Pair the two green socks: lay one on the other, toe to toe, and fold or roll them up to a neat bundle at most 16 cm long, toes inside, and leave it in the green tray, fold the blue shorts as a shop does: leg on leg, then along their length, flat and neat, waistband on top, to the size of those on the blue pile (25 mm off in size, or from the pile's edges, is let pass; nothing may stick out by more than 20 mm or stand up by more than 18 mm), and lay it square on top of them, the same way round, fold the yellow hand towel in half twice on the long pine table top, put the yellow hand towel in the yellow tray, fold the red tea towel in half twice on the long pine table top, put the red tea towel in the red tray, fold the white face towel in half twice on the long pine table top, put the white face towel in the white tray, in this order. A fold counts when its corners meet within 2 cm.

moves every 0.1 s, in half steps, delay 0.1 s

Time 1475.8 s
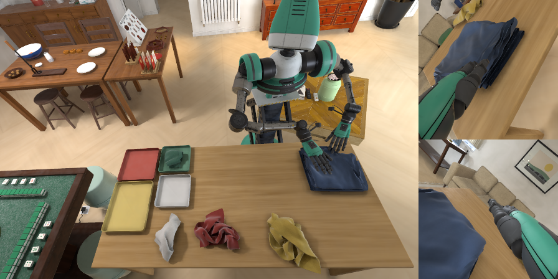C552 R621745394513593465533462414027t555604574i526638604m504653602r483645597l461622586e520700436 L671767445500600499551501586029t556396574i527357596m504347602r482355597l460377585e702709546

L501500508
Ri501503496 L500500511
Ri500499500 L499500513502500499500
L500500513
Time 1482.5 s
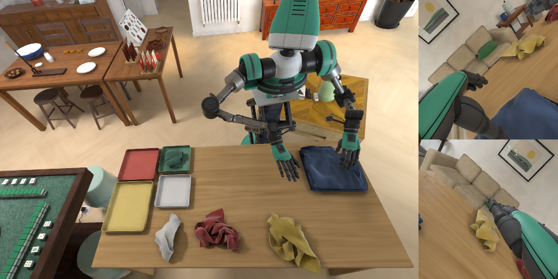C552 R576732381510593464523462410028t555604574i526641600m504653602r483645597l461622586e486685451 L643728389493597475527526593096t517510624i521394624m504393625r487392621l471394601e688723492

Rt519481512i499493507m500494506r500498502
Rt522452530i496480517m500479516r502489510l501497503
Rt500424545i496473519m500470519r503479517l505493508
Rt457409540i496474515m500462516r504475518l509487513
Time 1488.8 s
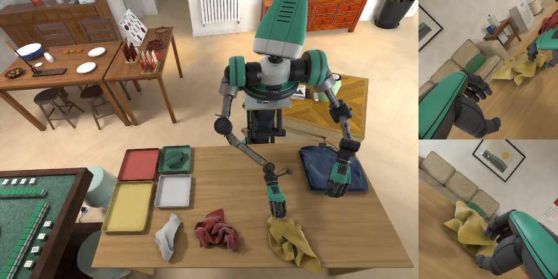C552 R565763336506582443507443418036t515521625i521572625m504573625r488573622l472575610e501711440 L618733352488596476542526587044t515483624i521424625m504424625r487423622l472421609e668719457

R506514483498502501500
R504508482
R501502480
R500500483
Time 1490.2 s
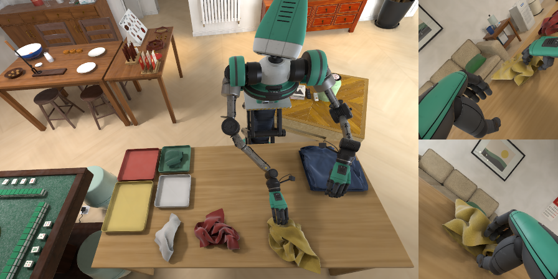C552 R567766330505582442506442419032t515524624i521570625m504571625r488571622l472573610e511711438 L618732352488596476542526587044t515483624i521424625m504424625r487423622l472421609e667718457

Rt500504500i500496500m500496500r500495500l500495500
Ri500496500m500496500r500495500l500494500
Rt500504500i500496500m500496500r500495500l500494500
Ri500495500m500496500r500495500l501494500
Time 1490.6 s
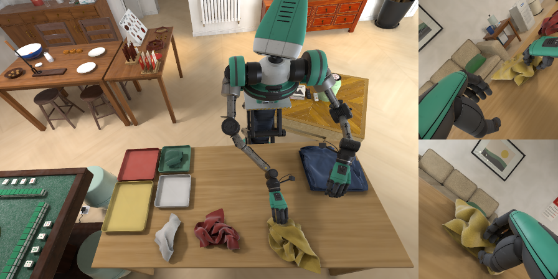C552 R567766330505582442506442419022t515529624i521565625m504566625r488564622l472567610e511711438 L618732352488596476542526587044t515483624i521424625m504424625r487423622l472421609e667718457

Rt500504500i500495500m500496500r500495500l501494500
R500498500t500504500i500495500m500496500r500495500l500494500
R499498498t500504500i500495500m500495500r500494500l500494500
Rt500504500i500495500m500495500r500494500l500494500
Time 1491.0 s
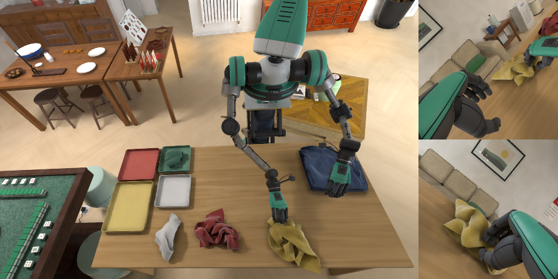C552 R567766330505582442506442419012t515534624i521560625m504561625r488558622l472559610e511711438 L618732352488596476542526587044t515483624i521424625m504424625r487423622l472421609e667718457

Rt500504500i500495500m500495500r500494500l500494500
R500498500t500505500i500495500m500495500r500494500l500494499
Rt500505500i500495500m500495500r500494500l500494499
R499498498t500505500i500494500m500495500r500495500
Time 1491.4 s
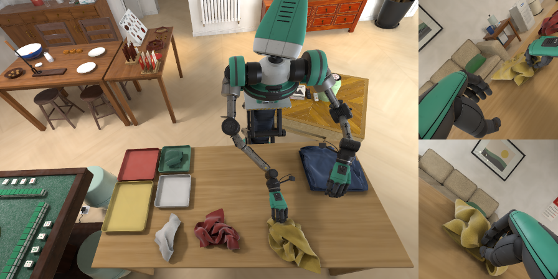C552 R567766329505582442506442419001t515538625i521554626m504555625r488551622l472552609e511711438 L618732352488596476542526587044t515483624i521424625m504424625r487423622l472421609e667718457

Rt499505500i500494499m500495500
Rt499506500i500494499m500495500
Rt500507500m500495500
Rt500507498m500498499
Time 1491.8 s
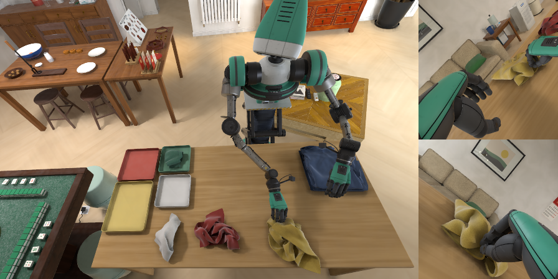C552 R567766329505582442506442419000t515540626i521550626m504551626r488547622l472549609e512711438 L618732352488596476542526587044t515483624i521424625m504424625r487423622l472421609e667718457

Rt501516494i499491496m500494497
Rt502523491i498486494m500494496
Rt503524491i498485494m500493497
hold
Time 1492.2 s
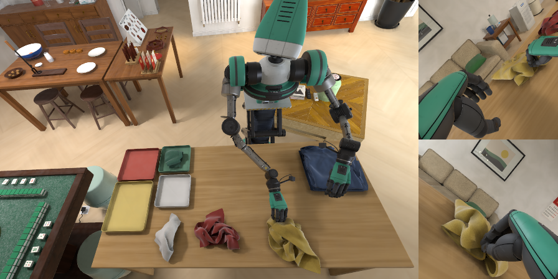C552 R567766329505582442506442419000t513544625i519551626m504547625r488547622l472549609e512711438 L618732352488596476542526587044t515483624i521424625m504424625r487423622l472421609e667718457

Rm501495498
Rt505523491
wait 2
R501494502502500499500
R500488504503500501500
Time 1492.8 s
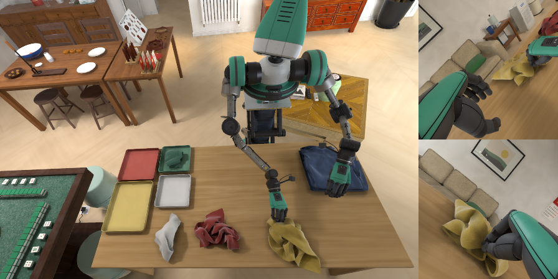C552 R567766329505582442506442419000t512544625i517551626m504546625r488547622l472549609e511711438 L618732352488596476542526587044t515483624i521424625m504424625r487423622l472421609e667718457

R496478508504500500500e476486494
R493470511504500500500e467482493
R490462514506498500500
R489460521509498501500
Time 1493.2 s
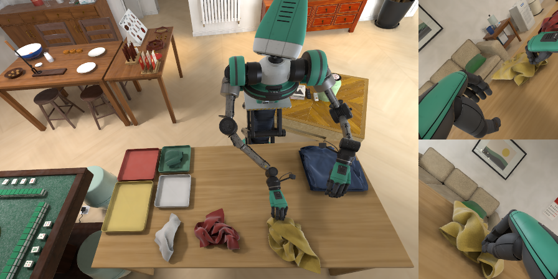C552 R566762331504583445506444417000t512544625i517551626m504546625r488547622l472549609e507709437 L618733352488596476542526587044t515483624i521424625m504424625r487423622l472421609e667719457

R488460524509498501500
R488466526509498501500t503500500i504499500m500504501r500504500l500503500
R485468529509498501500t503500499m500504500l500504500
R484470532511498500500
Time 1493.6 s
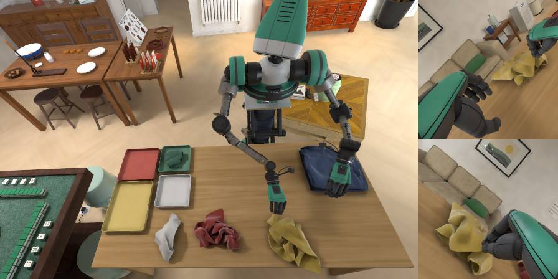C552 R564754336505586450508449414000t513543625i518551626m504547625r488548622l472549609e498705438 L618732352488596476542526587044t515483624i521424625m504424625r487423622l472421609e667719457

R483474534511498500500
R482476537509498501500t502510496i500495498m500499499
R480478537510498503500t502514495i499493497m500497499e459478509
R479480540510498503500t502515495i499493497e459478509
